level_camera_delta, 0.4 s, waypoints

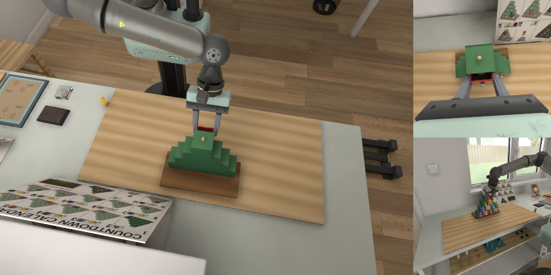R 8 633 348, -8 89 -46, -99 0 16, 47. Base. Camera 819, 2 89 46, 100 -2 0

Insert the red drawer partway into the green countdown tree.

R500500500500500500515 B500500500
